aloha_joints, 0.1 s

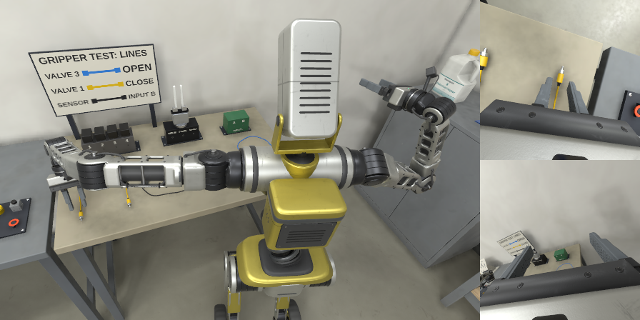R joints 24 58 57 140 -80 85 33, 299 -298 451, 88 47 -7, 45 -86 -24, 110. L joints 76 92 -99 55 -85 96 160, 167 682 42, -42 -15 -90, -33 94 0, 30. Torso joints 385. Base. Camera -490 242 860, 72 -12 -68, -10 -99 7
[1.323, 1.614, -1.725, 0.951, -1.478, 1.683, 2.793, 0.27, 0.416, 1.007, 0.995, 2.445, -1.390, 1.492, 0.578, 1.00, 0.385, 0.000, 0.000, 0.000]

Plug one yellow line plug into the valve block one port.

[1.278, 1.624, -1.766, 0.977, -1.429, 1.612, 2.799, 0.27, 0.416, 1.007, 0.996, 2.445, -1.390, 1.492, 0.577, 1.00, 0.385, 0.000, 0.000, 0.000]
